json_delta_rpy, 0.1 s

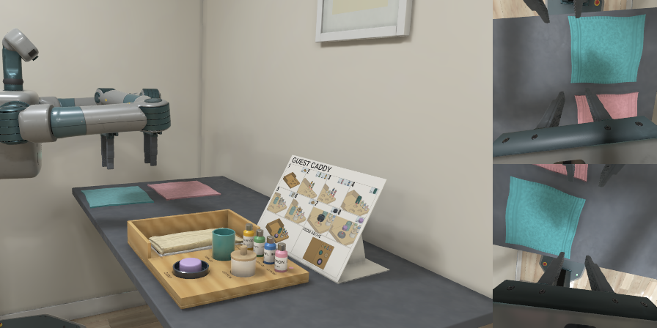R 369 5 969, 0 -1 -100, 22 -98 1, 52. L 539 45 969, 0 0 -100, -22 98 0, 51. Base. Camera 238 -1875 1324, 34 92 -18, 94 -34 3

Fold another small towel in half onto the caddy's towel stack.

{"right": {"position": {"x": -4.8, "y": 18.1, "z": -6.3}, "rotation": {"roll": -0.1, "pitch": -0.1, "yaw": -1.0}}, "left": {"position": {"x": -4.5, "y": 14.2, "z": -5.4}, "rotation": {"roll": -0.1, "pitch": -0.1, "yaw": -1.3}}}
